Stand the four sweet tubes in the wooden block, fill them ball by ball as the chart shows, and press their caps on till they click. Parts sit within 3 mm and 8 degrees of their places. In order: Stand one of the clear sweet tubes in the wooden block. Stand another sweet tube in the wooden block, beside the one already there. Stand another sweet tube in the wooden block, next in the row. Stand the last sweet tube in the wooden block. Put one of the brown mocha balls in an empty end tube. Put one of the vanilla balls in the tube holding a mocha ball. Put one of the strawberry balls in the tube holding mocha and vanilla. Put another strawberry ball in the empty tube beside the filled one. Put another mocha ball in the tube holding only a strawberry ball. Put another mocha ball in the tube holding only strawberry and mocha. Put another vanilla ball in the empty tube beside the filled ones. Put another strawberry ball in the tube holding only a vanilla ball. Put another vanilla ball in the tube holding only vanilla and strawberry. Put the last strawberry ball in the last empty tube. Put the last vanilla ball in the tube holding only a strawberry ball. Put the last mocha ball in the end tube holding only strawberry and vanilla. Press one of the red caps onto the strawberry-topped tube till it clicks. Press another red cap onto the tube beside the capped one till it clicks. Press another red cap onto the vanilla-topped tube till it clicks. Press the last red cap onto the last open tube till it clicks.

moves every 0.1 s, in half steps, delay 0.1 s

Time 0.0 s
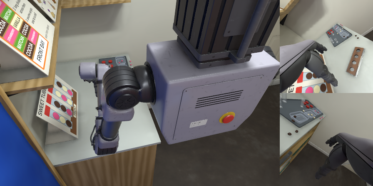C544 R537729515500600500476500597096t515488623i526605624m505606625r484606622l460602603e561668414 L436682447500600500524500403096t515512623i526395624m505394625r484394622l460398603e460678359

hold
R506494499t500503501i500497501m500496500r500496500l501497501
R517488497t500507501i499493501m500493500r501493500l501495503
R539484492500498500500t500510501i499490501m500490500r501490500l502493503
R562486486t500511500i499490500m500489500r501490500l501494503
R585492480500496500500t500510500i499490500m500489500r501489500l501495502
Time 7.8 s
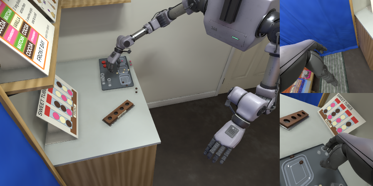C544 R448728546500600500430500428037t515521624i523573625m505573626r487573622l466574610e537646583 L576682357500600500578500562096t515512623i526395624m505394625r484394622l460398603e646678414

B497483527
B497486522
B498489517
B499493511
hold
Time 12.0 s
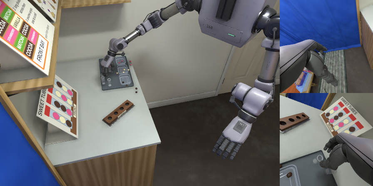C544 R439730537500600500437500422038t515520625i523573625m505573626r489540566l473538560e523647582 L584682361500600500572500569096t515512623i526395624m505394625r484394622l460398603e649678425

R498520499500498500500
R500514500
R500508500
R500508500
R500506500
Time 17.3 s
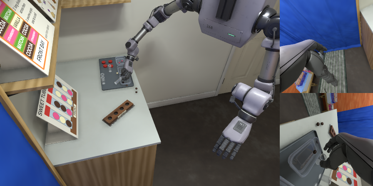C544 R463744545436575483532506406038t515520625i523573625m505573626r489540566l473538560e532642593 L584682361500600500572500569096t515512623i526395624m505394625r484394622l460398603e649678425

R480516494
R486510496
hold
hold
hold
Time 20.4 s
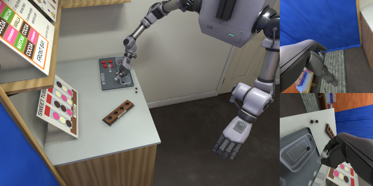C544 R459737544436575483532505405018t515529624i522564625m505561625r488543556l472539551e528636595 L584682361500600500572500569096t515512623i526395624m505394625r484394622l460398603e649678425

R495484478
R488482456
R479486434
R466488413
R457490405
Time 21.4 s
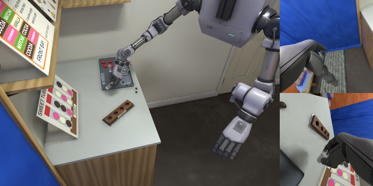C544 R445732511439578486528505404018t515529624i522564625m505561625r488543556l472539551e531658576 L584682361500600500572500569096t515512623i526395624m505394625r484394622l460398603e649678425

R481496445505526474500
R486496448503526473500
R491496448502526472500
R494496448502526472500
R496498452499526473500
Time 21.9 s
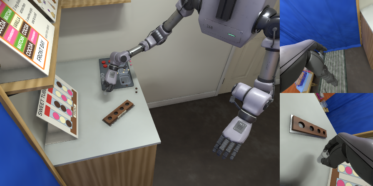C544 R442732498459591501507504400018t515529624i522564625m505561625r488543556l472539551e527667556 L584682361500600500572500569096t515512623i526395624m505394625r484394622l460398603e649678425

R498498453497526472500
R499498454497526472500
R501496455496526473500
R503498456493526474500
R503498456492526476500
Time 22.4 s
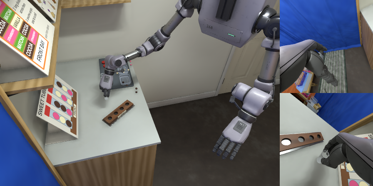C544 R442732485484599505484503401018t515529624i522564625m505561625r488543556l472539551e523668540 L584682361500600500572500569096t515512623i526395624m505394625r484394622l460398603e649678425

R503498456492526476500
R504498457490524475500
R504498457488526475500
R504500454487526477500
R505502453487526477500
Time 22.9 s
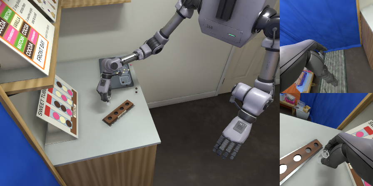C544 R444731473508600497461501408018t515529624i522564625m505561625r488543556l472539551e519667530 L584682361500600500572500569096t515512623i526395624m505394625r484394622l460398603e649678425

R501502451485526478500
R501504451484526480500
R499508451486524481500
R496510455487520484500
R497510465491512492500
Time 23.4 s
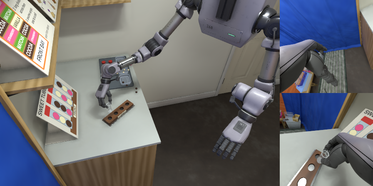C544 R445732460525595481441499419018t515529624i522564625m505561625r488543556l472539551e517664521 L584682361500600500572500569096t515512623i526395624m505394625r484394622l460398603e649678425

R498510482497504498500
R498508492
R499506497
Rm500495499l500501500
hold
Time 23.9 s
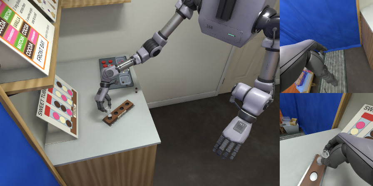C544 R444735455528593475437498423018t515529624i522564625m505561625r488543556l472539551e515662516 L584682361500600500572500569096t515512623i526395624m505394625r484394622l460398603e649678425

hold
R499514497501500498500
R499528494499500497500
R497528493
R497520501
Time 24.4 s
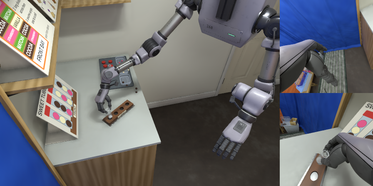C544 R444738454529592475437499423018t515529624i522564625m505561626r488543556l472540551e513660513 L584682361500600500572500569096t515512623i526395624m505394625r484394622l460398603e649678425

R497512505
R495508504
R494504506502500501500
R493502503504500505500
R503506499509500511500
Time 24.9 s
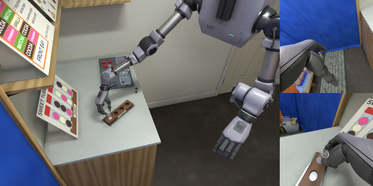C544 R443741454529592475437499423018t515529624i522564625m505561626r488543556l472540551e508655509 L584682361500600500572500569096t515512623i526395624m505394625r484394622l460398603e649678425

R510508492513500516500
R518512488516500520500
R515512488516500520500
R511510491510500514500
R503508495
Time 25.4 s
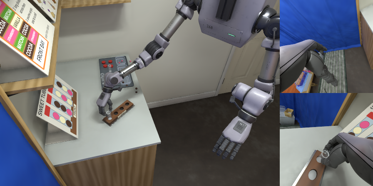C544 R445743453516598486437499422018t515529624i522564625m505561626r488543556l472540551e519664510 L584682361500600500572500569096t515512623i526395624m505394625r484394622l460398603e649678425

R500506500
hold
hold
hold
Rt501508498i500495499m500497499
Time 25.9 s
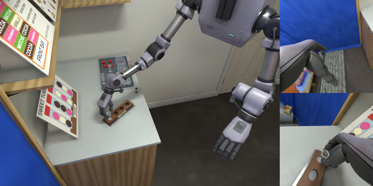C544 R445744453513598488437499422018t515529624i522564625m505561626r488543556l472540551e520664509 L584682361500600500572500569096t515512623i526395624m505394625r484394622l460398603e649678425

Rt499500500i500499500m500499500
Rt500499500i500501500m500501500
hold
Rt500500499i500501500m500502500
Rt500499500i500501500m500502500
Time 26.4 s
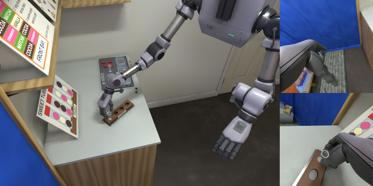C544 R446744453513598488437499422021t515527624i522565626m505562626r488543556l472540551e520664509 L584682361500600500572500569096t515512623i526395624m505394625r484394622l460398603e649678425

Rt500495500i500505500m500505500
Rt500492500i501509499m500510499r500498505l500499504
Rt500494500i501507500m500510500r500499505l501497505
Rt500497500m500506500r500499505l501498506
Rr500499505l500499504
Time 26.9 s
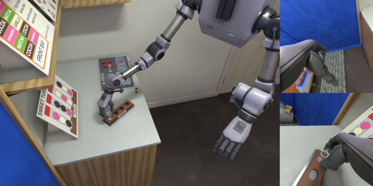C544 R446744453513598488437499422038t515520624i523574625m505572625r488541560l473538555e520664509 L584682361500600500572500569096t515512623i526395624m505394625r484394622l460398603e649678425

Rr500499505l500500503
R500492500t500501500l500500502
R500480500
R497468515
R492456533502502501500
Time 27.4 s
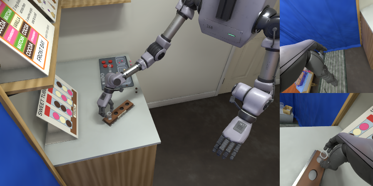C544 R446742453513598488437499422038t515520624i523574626m505573625r489540566l473538559e521665510 L584682361500600500572500569096t515512623i526395624m505394625r484394622l460398603e649678425

R486458561
R480468585503504502500
R477482600505504503500
R477492604504504505500
R475498608504504505500
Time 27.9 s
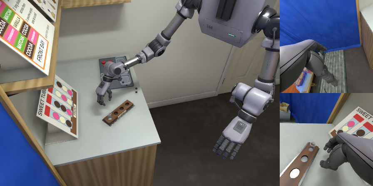C544 R441733473510599491435499424038t515521624i523574626m505573625r489540566l473538559e523669527 L584682361500600500572500569096t515512623i526395624m505394625r484394622l460398603e649678425

R476500606505504503500
R475500603505506503500
R474502605504506505500
R477502604504504505500
R476502606505504503500
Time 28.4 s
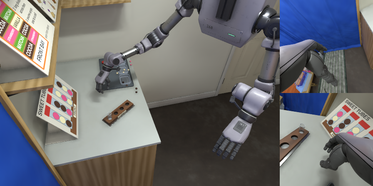C544 R435733500505600494432499427038t515521624i523574626m505573625r489540566l473538559e521665548 L584682361500600500572500569096t515512623i526395624m505394625r484394622l460398603e649678425

R475500608505506503500
R475500603504506505500
R476504602504504505500
R477506597505504503500
R480508585505504503500
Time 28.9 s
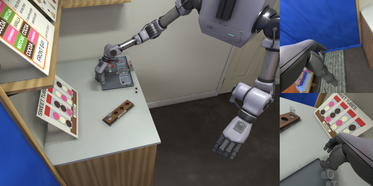C544 R428734528501600498429500430038t515521624i523574626m505573625r489540566l473538559e518658563 L584682361500600500572500569096t515512623i526395624m505394625r484394622l460398603e649678425

R483510570
R489512546
R492512526
R500510512
R499508504
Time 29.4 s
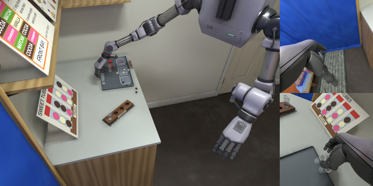C544 R425737542500600500428500431038t515521624i523574626m505573625r489540566l473538559e514653564 L584682361500600500572500569096t515512623i526395624m505394625r484394622l460398603e649678425

R499504502
hold
hold
R499508502
R499516502
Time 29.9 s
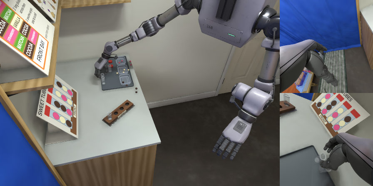C544 R425738542500600500428500431038t515521624i523574626m505573625r489540566l473538559e514653563 L584682361500600500572500569096t515512623i526395624m505394625r484394622l460398603e649678425

R499524502
R499528502
R500526500
R500518500
R500508500
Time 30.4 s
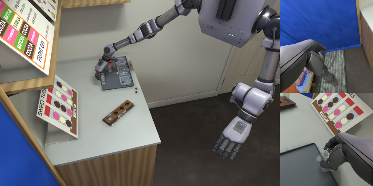C544 R425744543500600500428500431038t515521624i523574626m505573625r489540566l473538559e510654556 L584682361500600500572500569096t515512623i526395624m505394625r484394622l460398603e649678425

hold
hold
Rt500501500i500497500m500498500
Rt500504500i499494500m500495500
Rm500495500
Rt500504500i499494500m500495500
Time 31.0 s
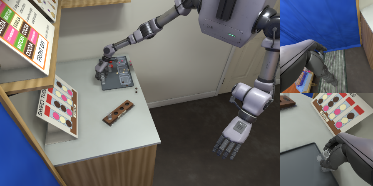C544 R425744543500600500428500431032t515523624i523570626m505570625r489540566l473538559e509653555 L584682361500600500572500569096t515512623i526395624m505394625r484394622l460398603e649678425

Rt500504500i499494500m500495500
Ri499494500m500495500
Rt500504500i499494500m500495500
Rt500499500i500498500m500494500
Rt500501500i500497499m500499499
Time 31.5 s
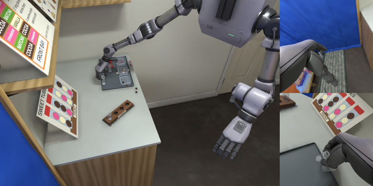C544 R425744543500600500428500431022t515526625i522563626m505563626r489540566l473538559e509653555 L584682361500600500572500569096t515512623i526395624m505394625r484394622l460398603e649678425

R500502500t501508498i500495498m500498498r500500499l500500499
Rt501515497i500494498m500497498r500500497l500500497
R500494500t501515496i500494498m500496498
R502484501i499493498m500495498r500500497
R502474501t502513497m500494498r500500497l500500498
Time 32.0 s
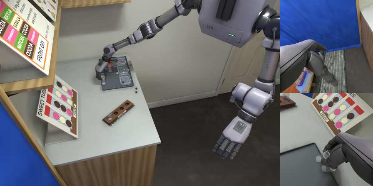C544 R425744543500600500428500431020t514528624i522562626m505563625r489540563l473538557e509654555 L584682361500600500572500569096t515512623i526395624m505394625r484394622l460398603e649678425

R500470500i499492498l500500498
R498474499r500500497l500500498
R500482500l500501498
Rr500501497l500501498
hold
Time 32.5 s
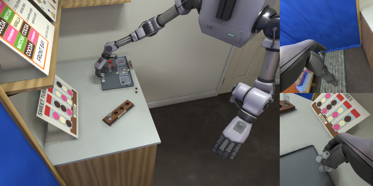C544 R425738543500600500428500431020t514527624i522562626m505562625r489541559l473538554e513653563 L584682361500600500572500569096t515512623i526395624m505394625r484394622l460398603e649678425

Rr500501498l500501498
hold
R501498498
R503492492500502500500r500501499l500501499
R507484483500504500500
R516482461498508499500
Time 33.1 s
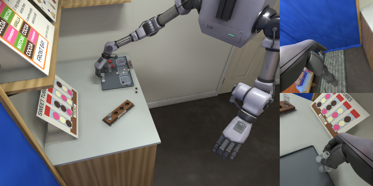C544 R425737542500600500427500431019t514527624i522562626m505562625r488542556l472540551e514653564 L584682361500600500572500569096t515512623i526395624m505394625r484394622l460398603e649678425

R525484437497514498500
R533490417498522496500
R537492407496526495500t502514496i499492497m500493497
R539494404493530496500t502515496
R539496401493532496500
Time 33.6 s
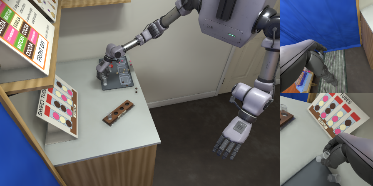C544 R432733525503600498418501443019t515527624i522562626m505562625r488543556l472540551e523660566 L584682361500600500572500569096t515512623i526395624m505394625r484394622l460398603e649678425

R539496401493534496500m500494498
R539494401493534496500
R539496404493534496500
R542498400493534496500
R539496401492532497500
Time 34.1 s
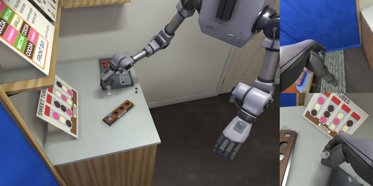C544 R442732499505599490405502470019t515527624i522561625m505562625r488543556l472540551e534672550 L584682361500600500572500569096t515512623i526395624m505394625r484394622l460398603e649678425

R539498404492530497500
R538500405494526498500
R536504413497522498500
R530506429497518498500
R522510445496512499500
